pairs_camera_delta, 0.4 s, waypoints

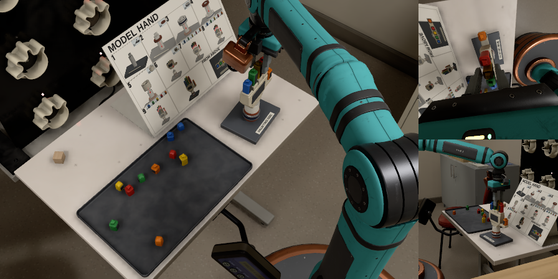R 130 -195 1215, 1 58 81, 83 45 -33, 29. Camera 1089, -1 -58 -81

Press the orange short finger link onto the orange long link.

position x=-1 y=-4 z=-7 rotation rx=-0.1 ry=+0.3 rz=+0.4
